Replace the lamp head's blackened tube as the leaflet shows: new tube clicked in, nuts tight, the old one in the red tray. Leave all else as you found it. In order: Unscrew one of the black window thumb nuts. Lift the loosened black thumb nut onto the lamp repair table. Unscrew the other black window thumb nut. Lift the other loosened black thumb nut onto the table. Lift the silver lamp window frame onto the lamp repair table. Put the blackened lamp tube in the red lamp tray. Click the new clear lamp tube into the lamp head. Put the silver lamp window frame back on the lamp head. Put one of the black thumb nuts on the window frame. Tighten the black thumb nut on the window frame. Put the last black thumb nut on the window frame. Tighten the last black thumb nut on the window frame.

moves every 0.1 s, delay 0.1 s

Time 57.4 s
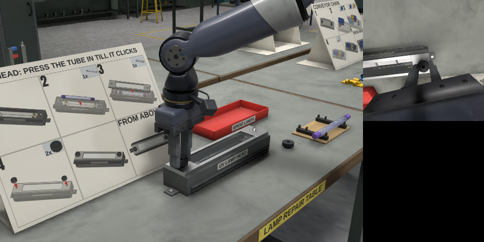C522 R501601445500600500459500409028e573500428

R503497500500447499500
R503497500500446499500
R503497500500446500500
R503497501500447500500
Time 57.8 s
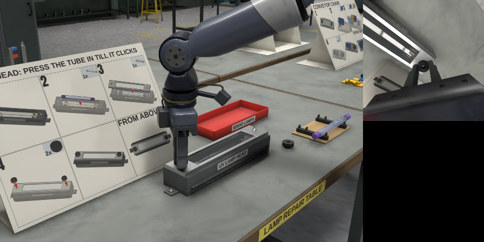C522 R500601444499600500536500407028e573500428

R503497501501447499500
R502497501501446499500
R502497501501447500500
R502497501500447500500
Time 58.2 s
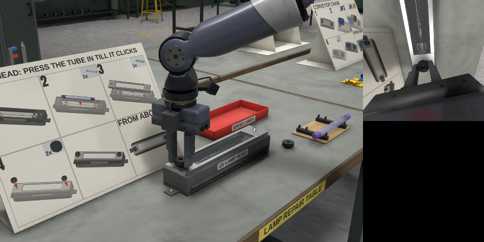C522 R501601444500600500592500461028e573500428

R502497502500447500500
R502497502500447500500
R501497502500446500500
R501497502500446500500
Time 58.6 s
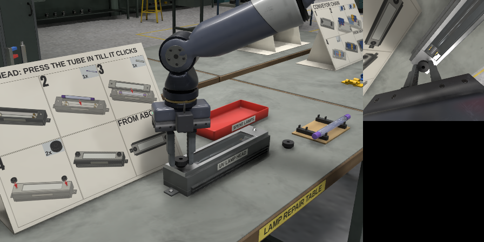C522 R501601444500600500592500538028e573500428

R501497502500447500500
R501497502500450500500
R500497501500469501500
R500497501500489501500
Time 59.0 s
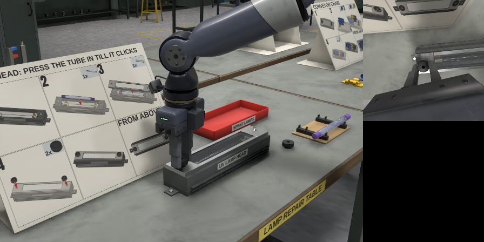C522 R501601444500600500550500587028e573500428

hold
hold
R500497501500500500514
R500497501500500501511
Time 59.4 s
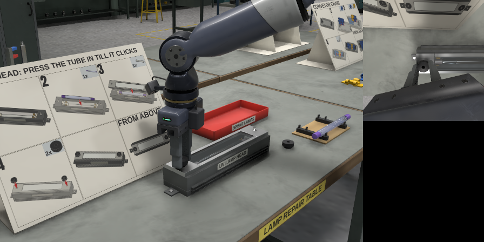C522 R501600444500600500548500588032e572500428

hold
hold
R501500500500502500500
R501500500500508500500
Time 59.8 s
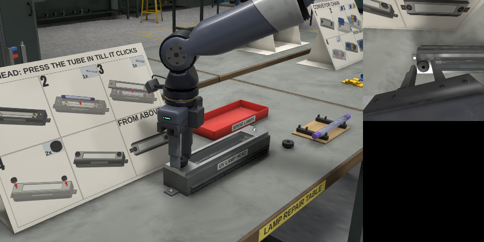C522 R501600444500600500549500587039e573500428

R501501500500518500500
R501501501500533500500
R501500500500546500500
R501499500500551500500
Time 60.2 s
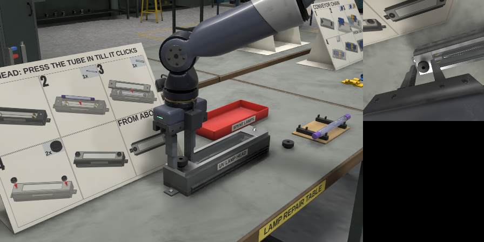C522 R501601445500600500583500556039e572500428

R502499500500552500500
R502499500500553500500
R501499500500554500500
R501499500500554500500
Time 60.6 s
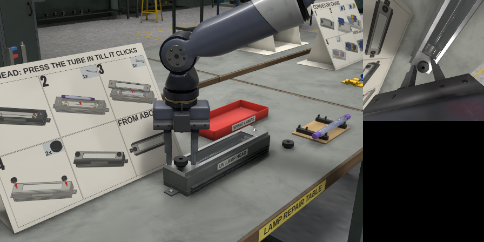C522 R501601444500600500598500481039e573500428

R501500500500553500500
R501500500500553500500
R501499500500554500500
R501499500500554500500
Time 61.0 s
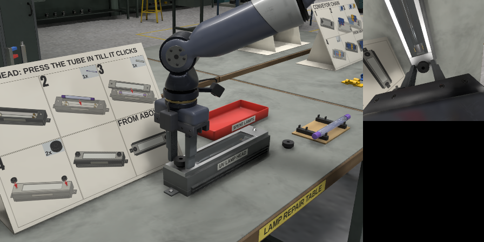C522 R501601444500600500555500416039e573500428

R501499500500553500500
R501499501500553500500
R501499501500553500500
R501500501500553500500
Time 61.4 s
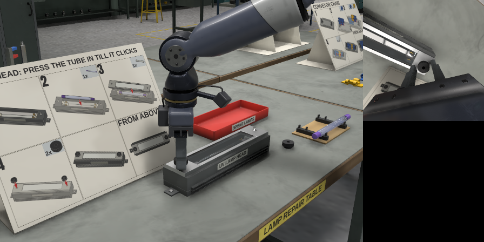C522 R501601445500600500479500402039e572500428

R501500500500554501500
R501499500500553501500
R501499500500553500500
R501499500500553500500
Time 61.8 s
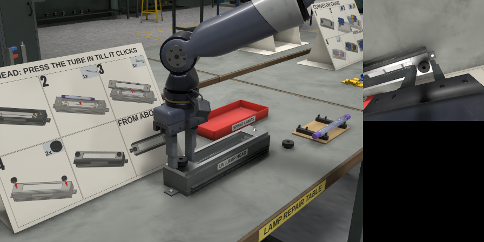C522 R501601445500600500415500447039e572500428

R501499500500553500500
R501498500500554500500
R500499500500553500500
R501499500500553500500
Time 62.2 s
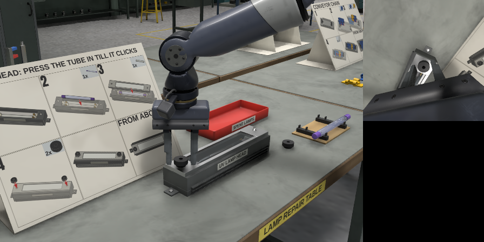C522 R501601445501600500403500524039e572500428

R502499500500553500500
R502499500500554501500
R501500500500554501500
R500499501500553500500
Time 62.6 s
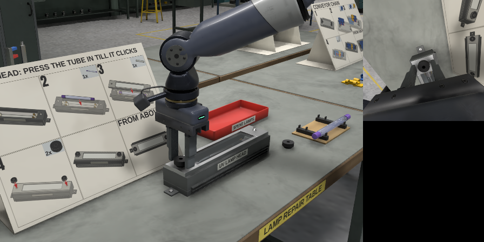C522 R501601444500600500450500586039e573500428

R500499501500549500500
R501499500500531500500
R502499500500511500500
R501499500
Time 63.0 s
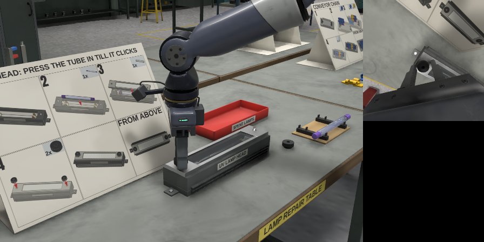C522 R501601444500600500495500600039e573500428

R501499500500500500461
hold
hold
hold
